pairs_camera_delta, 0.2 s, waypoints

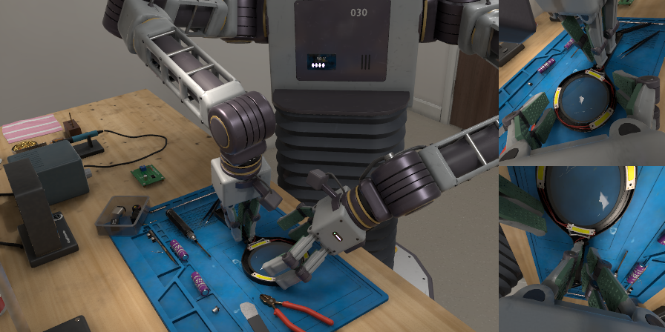R -16 99 874, -2 70 72, -92 27 -29, 12. L 53 140 814, -71 49 50, 24 -50 83, 104. Camera 552, -7 -87 -49

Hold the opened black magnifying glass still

R: position x=-1 y=-17 z=-10 rotation rx=+0.2 ry=-0.1 rz=-0.5 grip=+22 | L: position x=-1 y=+1 z=+1 rotation rx=+0.1 ry=-0.3 rz=+0.1 grip=-4
